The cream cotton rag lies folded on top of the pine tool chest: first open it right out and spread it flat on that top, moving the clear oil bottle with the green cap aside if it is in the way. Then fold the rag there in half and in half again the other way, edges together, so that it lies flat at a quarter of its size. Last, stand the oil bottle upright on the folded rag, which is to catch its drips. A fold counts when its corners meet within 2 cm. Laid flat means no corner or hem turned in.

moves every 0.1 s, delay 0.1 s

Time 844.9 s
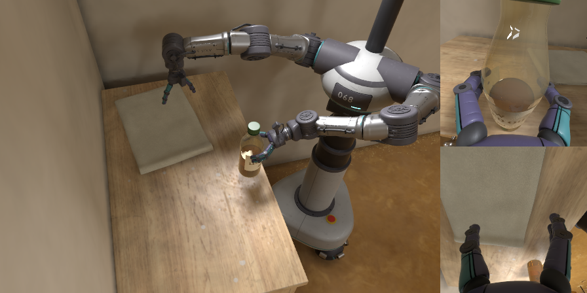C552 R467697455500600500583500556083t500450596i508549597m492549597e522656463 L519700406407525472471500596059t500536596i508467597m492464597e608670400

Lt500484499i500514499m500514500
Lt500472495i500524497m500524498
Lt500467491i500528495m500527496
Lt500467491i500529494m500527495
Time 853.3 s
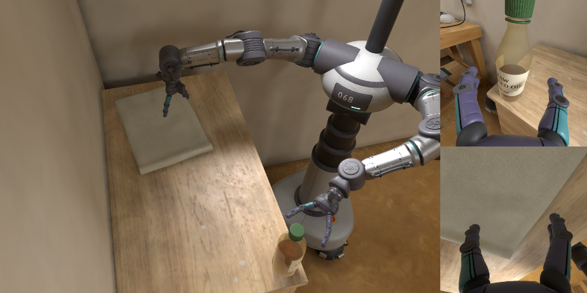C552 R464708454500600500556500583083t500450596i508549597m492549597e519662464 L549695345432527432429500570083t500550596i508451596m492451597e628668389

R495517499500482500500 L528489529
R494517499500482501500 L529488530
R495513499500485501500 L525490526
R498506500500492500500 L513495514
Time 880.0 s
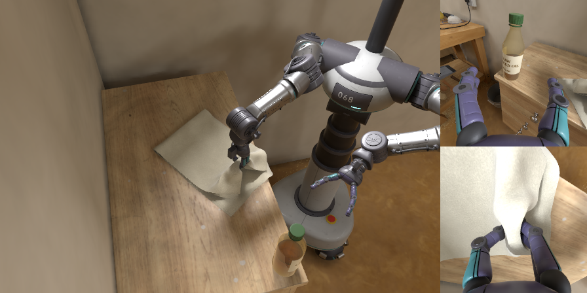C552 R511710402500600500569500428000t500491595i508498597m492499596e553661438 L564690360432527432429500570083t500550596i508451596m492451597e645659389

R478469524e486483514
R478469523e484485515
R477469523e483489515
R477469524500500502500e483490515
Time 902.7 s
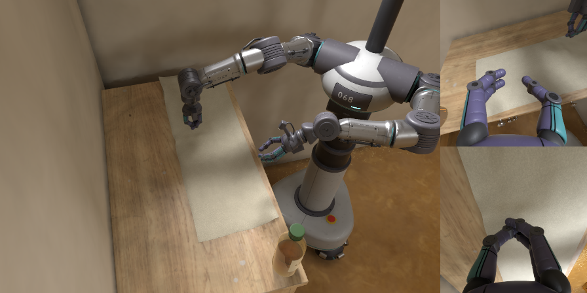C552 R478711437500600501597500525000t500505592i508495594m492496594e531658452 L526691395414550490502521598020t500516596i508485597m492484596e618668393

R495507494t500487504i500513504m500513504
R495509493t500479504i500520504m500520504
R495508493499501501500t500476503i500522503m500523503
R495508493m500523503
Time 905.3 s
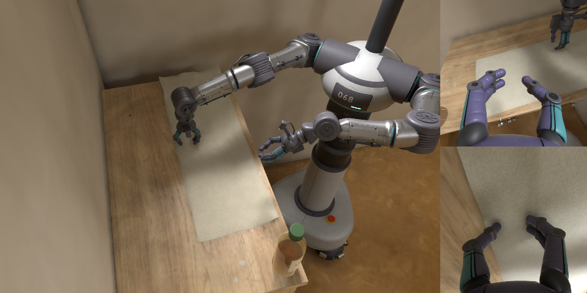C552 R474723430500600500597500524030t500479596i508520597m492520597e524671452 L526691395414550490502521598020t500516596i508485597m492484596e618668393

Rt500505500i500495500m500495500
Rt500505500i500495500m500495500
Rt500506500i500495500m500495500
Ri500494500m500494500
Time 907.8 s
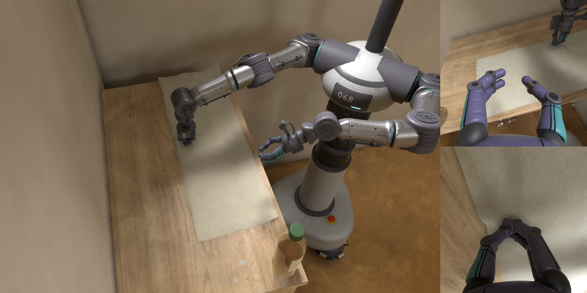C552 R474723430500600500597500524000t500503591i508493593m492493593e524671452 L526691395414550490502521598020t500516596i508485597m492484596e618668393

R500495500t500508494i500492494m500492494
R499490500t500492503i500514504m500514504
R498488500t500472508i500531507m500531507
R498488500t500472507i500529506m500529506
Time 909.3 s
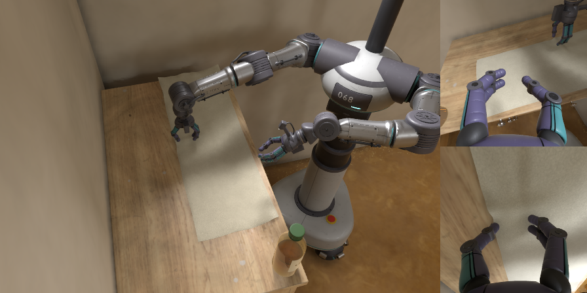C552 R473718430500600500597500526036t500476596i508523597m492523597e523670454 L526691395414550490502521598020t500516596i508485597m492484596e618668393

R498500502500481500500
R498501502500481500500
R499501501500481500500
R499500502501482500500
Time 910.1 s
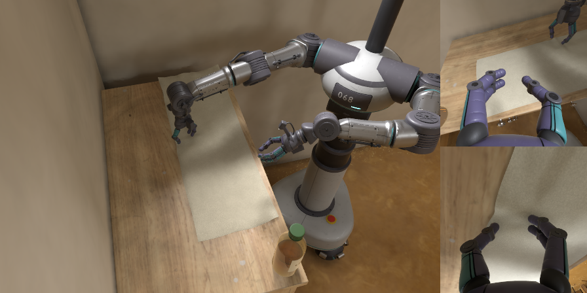C552 R472718432500600501568499573036t500476596i508523597m492523597e522671455 L526691395414550490502521598020t500516596i508485597m492484596e618668393

R498500501500481500500
R498500502500482500500
R499501502500482500500
R499501502500482500500
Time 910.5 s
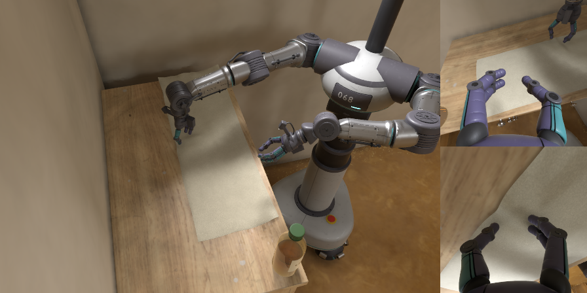C552 R471719432500600501544499590036t500476596i508523597m492523597e521672456 L526691395414550490502521598020t500516596i508485597m492484596e618668393

R499500502500482500500
R499500502500481500500
R499500502500481500500
R499500502500482500500
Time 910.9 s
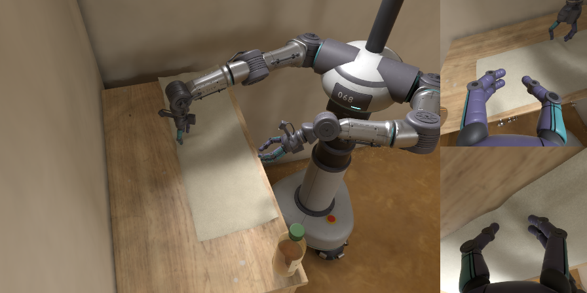C552 R470719433500600501516499599036t500476596i508523597m492523597e521672456 L526691395414550490502521598020t500516596i508485597m492484596e618668393

R499500501500482500500
R498500501501482500500
R498500502501482500500
R499501502500483500500
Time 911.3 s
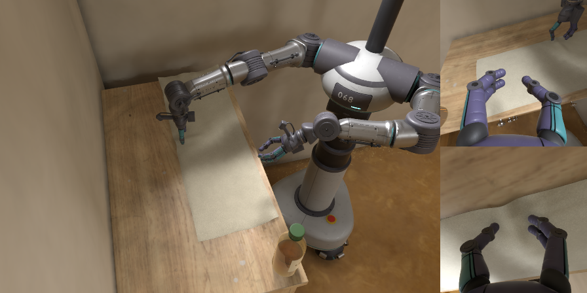C552 R470719433500600502488498599036t500476596i508523597m492523597e520673457 L526691395414550490502521598020t500516596i508485597m492484596e618668393

R500500501500489500500
hold
R500500501
hold
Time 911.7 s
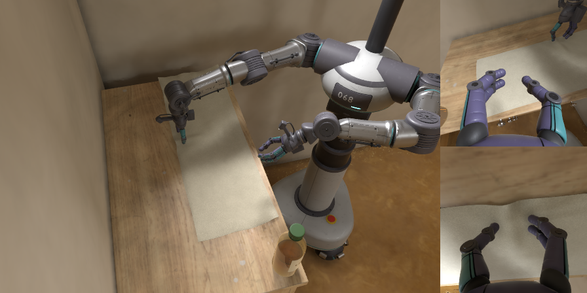C552 R469719434499600502475498597036t500476596i508523597m492523597e520673457 L526691395414550490502521598020t500516596i508485597m492484596e618668393

R500500500
R501503499500501500500
R502507498
R501508499
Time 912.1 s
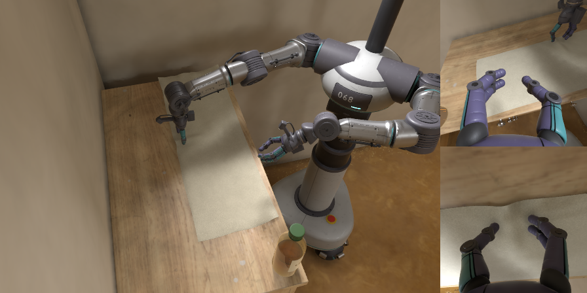C552 R470720434499600502476498597036t500476596i508523597m492523597e520673457 L526691395414550490502521598020t500516596i508485597m492484596e618668393

R500507500
R500504500
hold
hold
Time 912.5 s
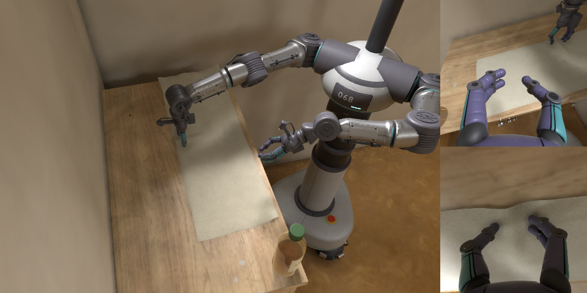C552 R470723433499600502476498597036t500476596i508523597m492523597e520674457 L526691395414550490502521598020t500516596i508485597m492484596e618668393

Rt500501501i500498500m500498500
Rt500505500i500495500m500495500
hold
Rt500505500i500495500m500495500
Rt500505500i500495500m500494500
Rt500505500i500495500m500494500
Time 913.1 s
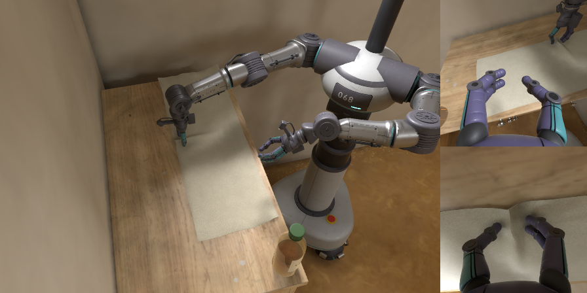C552 R470723433499600502476498597029t500479596i508520597m492518597e520674457 L526691395414550490501521598020t500516596i508485597m492484596e618668393

Rt500505500i500494500m500494500
Rt500505500i500494500m500494500
Rt500505500i500494500m500494500
Rt500506500i500493500m500494500
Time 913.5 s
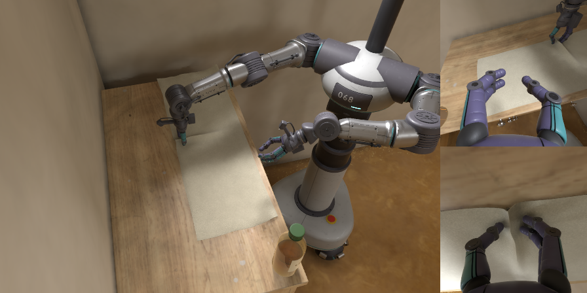C552 R470722433499600502476498597019t500483596i508515597m492511597e520674457 L526691395414550490501521598020t500516596i508485597m492484596e618668393

Ri500493499m500494499
Rt500506499i500493499m500494499
Rt500507499i500493499m500494499
Ri500494499m500495500
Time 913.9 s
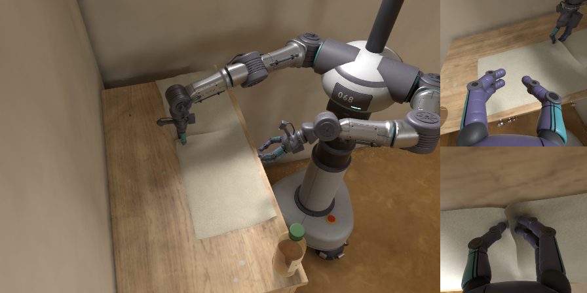C552 R470722433499600502476498597010t500486596i508510597m492505597e520674457 L526691395414550490501521598020t500516596i508485597m492484596e618668393

Rt500506500i500494500m500496501
Rt500506500i500495500m500496500
Rt500501500i500494500m500496500
Ri500493499
Ri500492499
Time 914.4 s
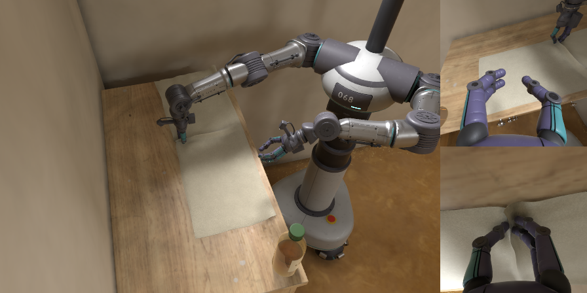C552 R470722433499600502476498597003t500489597i508506598m492501598e520674457 L526691395414550490501521598020t500516596i508485597m492484596e618668393

Rt500504498i500496498
Rt500516493i500488494m500489494
Rt500526485i500481488m500481487
Rt500530478i500478484m500476482
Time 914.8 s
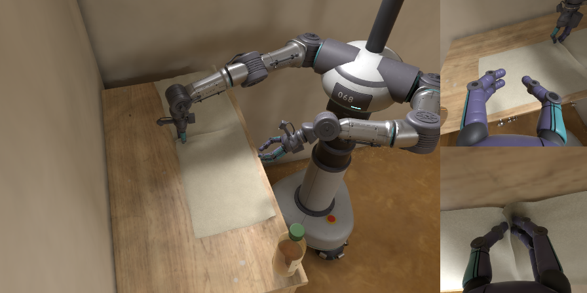C552 R470722433499600502476498597001t500489596i508502597m492499598e520674457 L526691395414550490502521598020t500516596i508485597m492484596e618668393

hold
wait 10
R501500500
R506492502e510487491
R512482503e517473488
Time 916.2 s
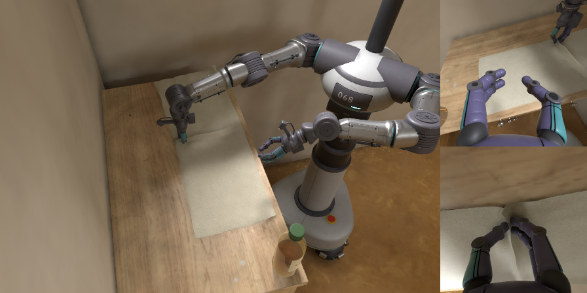C552 R470722433500600502476498597000t500489596i508500596m492500598e520674457 L526691395414550490502521598020t500516596i508485597m492484596e618668393

R515477503i500481486m500475481
R514478504
R508486503
hold
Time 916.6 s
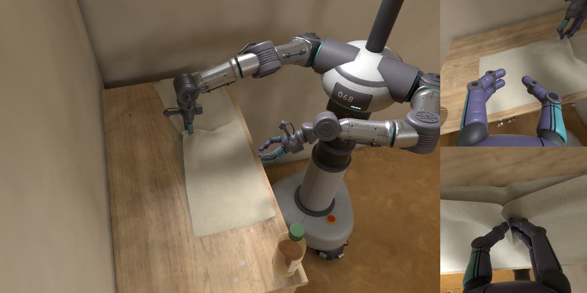C552 R476713435499600502476498597000t500489596i508499595m492500598e527662453 L526691395414550490502521598020t500516596i508485597m492484596e618668393

hold
hold
hold
R513487503499500500500
R526473506
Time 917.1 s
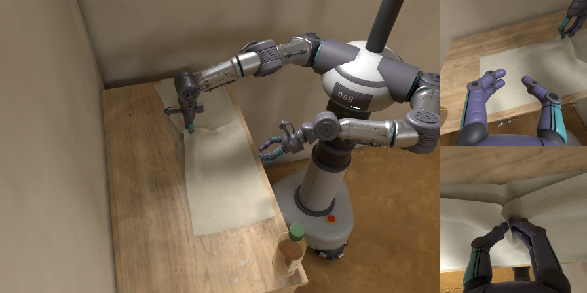C552 R477712435499600502476498597000t500489596i508499595m492500598e528661452 L526691395414550490502521598020t500516596i508485597m492484596e618668393

R531468506
R530469506
R530470507499500499500
R530470507
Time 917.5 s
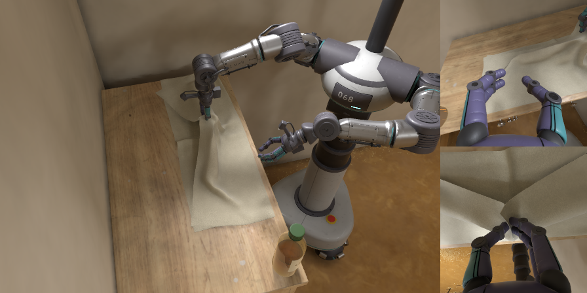C552 R490699438499600501476499597000t500489596i508499595m492500598e541647451 L526691395414550490502521598020t500516596i508485597m492484596e618668393

R531472507500500499500
R531475507500500498500
R532480508500500496500
R534486508501500494500
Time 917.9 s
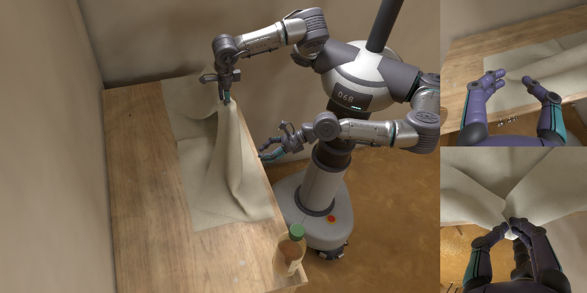C552 R504687441501600500476500597000t500489596i508499595m492500598e555638454 L526691395414550490502521598020t500516596i508485597m492484596e618668393

R535493508502500493500
R534499508502500492500
R532504508502500491500
R530508508502500491500e515496507
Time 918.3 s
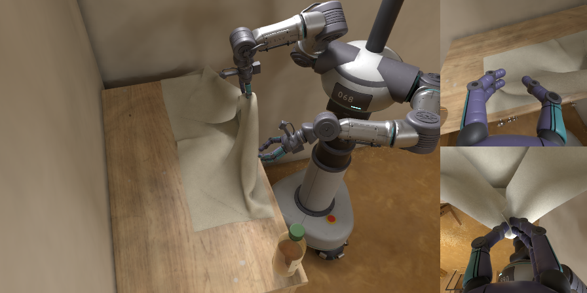C552 R519685444513599502476501597000t500490596i508499595m492501598e566635456 L526691395414550490502521598020t500516596i508485597m492484596e618668393

R527512507502500492500e511494510
R525516506502500493500e508495509
R523518506502500493500e506496507
R522518506502500494500e504498504
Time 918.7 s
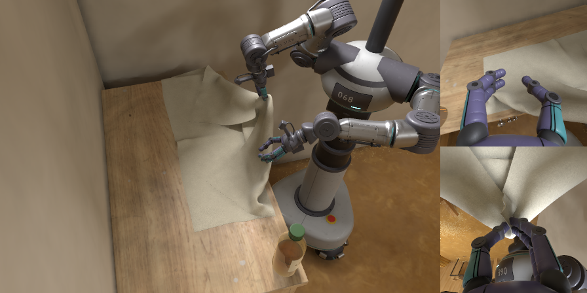C552 R531691447524597505476500597000t500490596i508499595m492501598e572633459 L526691395414550490502521598020t500516596i508485597m492484596e618668393

R522519505501500494500e502497504
R520518505501500494500e498496507
R512511503501500496500e497497506
R504503501
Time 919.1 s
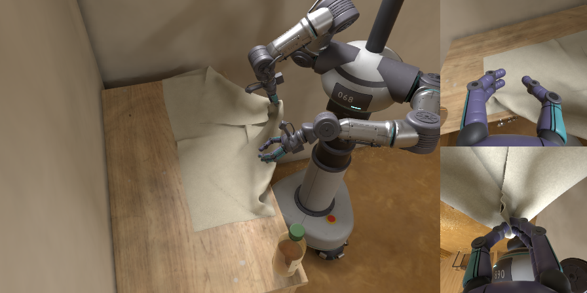C552 R540699450533594508476500597000t500490596i508499595m492501598e573632462 L526691395414550490502521598020t500516596i508485597m492484596e618668393

hold
hold
hold
R506509502e498498502 L496507502
R512518503500500499500e495497504 L491514503
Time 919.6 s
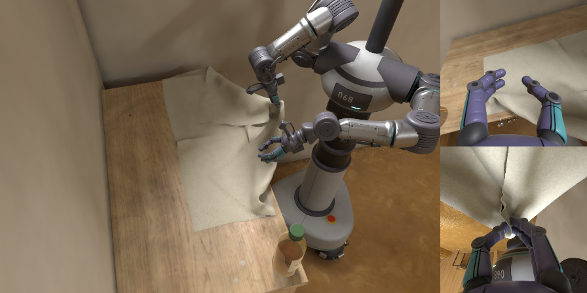C552 R542701450533594508476500597000t500490596i508499595m492501598e572631463 L525692395414550490501521598020t500516596i508485597m492484596e618669394

R513520504e492497504 L490516504
R514520504501500499500e492498503 L490516503
R514521504501499499500e492501499 L490516503
R512521504 L490516504
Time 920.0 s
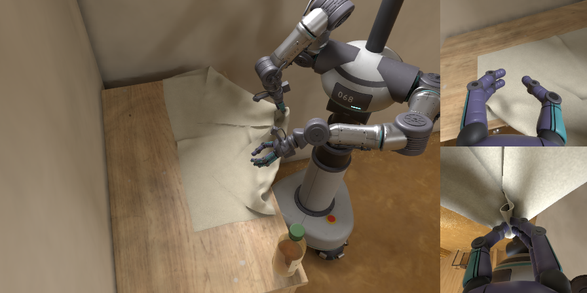C552 R547709451535593509476500597000t500490596i508499595m492501598e569630464 L521699396414550490501521598020t500516596i508485597m492484596e614672395

R510521503500500499500 L490516504
R508522502 L490516503500499500500
R506524501 L490517503
R505524501500500501500 L490516504
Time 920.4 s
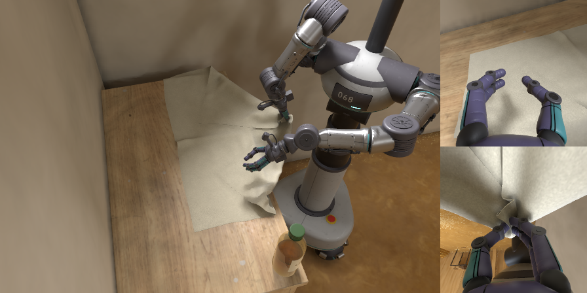C552 R551719452536593509476500597000t500490596i508499595m492501598e566632460 L517706398414550490501521598020t500516596i508485597m492484596e609677398

R503524501499500502500 L490516504
R502525501 L491515503
R502525501500500501500 L495509502
R502523500500500501500
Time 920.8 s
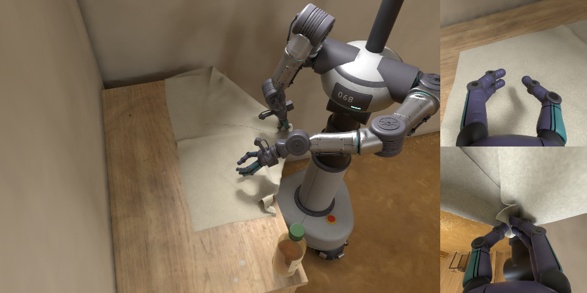C552 R552730453534594508476500597000t500490596i508499595m492501598e558637455 L513713399414550490501521598020t500516596i508485597m492484596e605682401

R502514500 L500499500
hold
hold
hold
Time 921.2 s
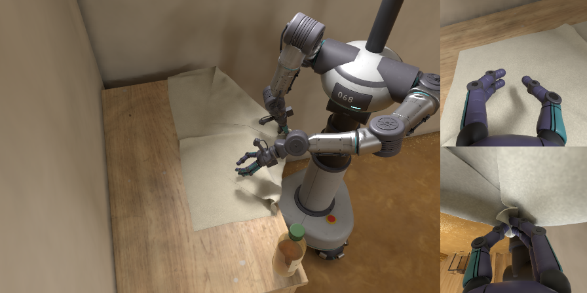C552 R553735453534594508476500597000t500490596i508499595m492501598e552641452 L513713399414550490501521598020t500516596i508485597m492484596e604682402

hold
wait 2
L511505503500500499500
L522511506
L527512506500500498500
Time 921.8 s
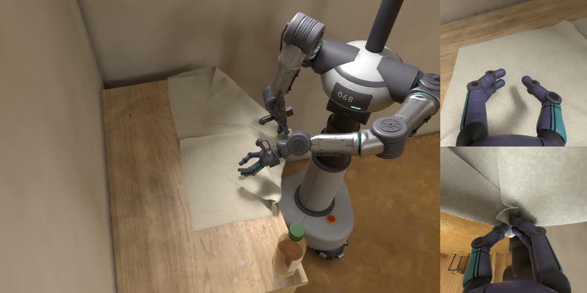C552 R553735453534594508476500597000t500490596i508499595m492501598e552641452 L516715400415551490501521598020t500516596i508485597m492484596e606682400

L525512506
L518511505
L511510503501500499500
L505510502
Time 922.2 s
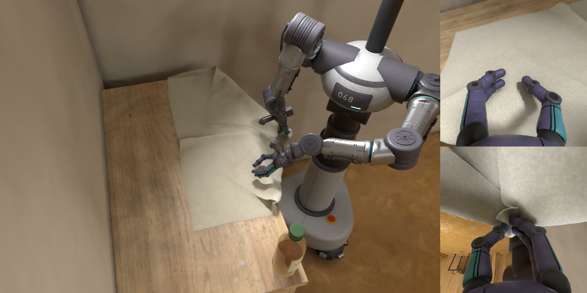C552 R553735453534594508476500597000t500490596i508499595m492501598e552641452 L525720402415552490501521598020t500516596i508485597m492484596e614685394

L501510501
L500506500
hold
hold
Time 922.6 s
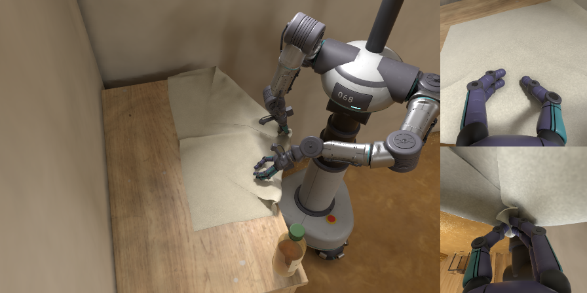C552 R553735453534594508476500597000t500490596i508499595m492501598e552641452 L526723403416553490501521598020t500516596i508485597m492484596e614688393

Lt500501501
Rt500527482i500485490m500479485
Rt500508499i500506503m500501500
Rt500477504i500536505m500534503 Lm500501501
Rt500463500i500544502m500545500
Rt500463498i500542497m500540498
Rt500477495i500524495m500524494 Lm500501500
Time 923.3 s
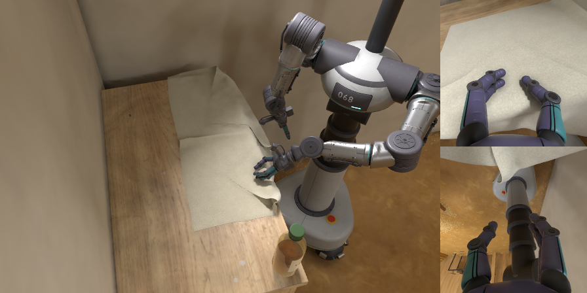C552 R553735453534594508476500597056t500465600i508533601m492533602e552641452 L526723403416553490501520598019t500516596i508485597m492484597e615687393

Rt500490497m500511496
hold
hold
hold
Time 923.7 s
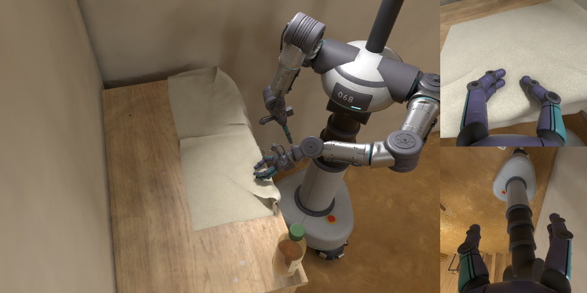C552 R553735453534594508476500597083t500450596i508549597m492549597e552641452 L526723403416553490501521598019t500516596i508485597m492485597e615687393

hold
Lm500501499
Lt500501501
hold
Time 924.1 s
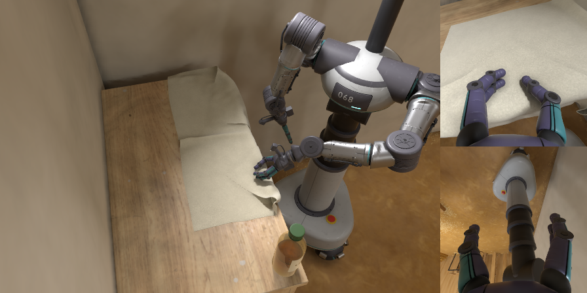C552 R553735453534594508476500597083t500450596i508549597m492549597e552641452 L526723403416553490501521598019t500516596i508485597m492485597e615687393

R498494500
R494482499
R490473498500500501500 Lt500502500
R487469500
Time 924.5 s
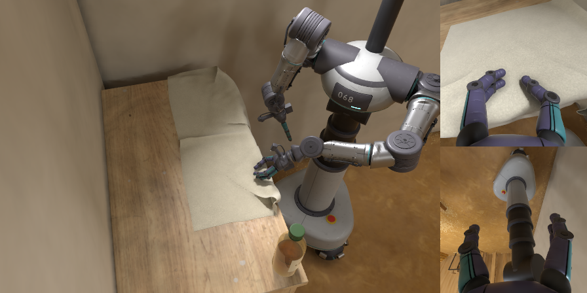C552 R551730453533594508476500597083t500450596i508549597m492549597e555639454 L526723403416553490501520598019t500515596i508485597m492485596e615687393

R485466502499500502500
R482462504499500503500
R479461507499500504500
R476462508499501505500
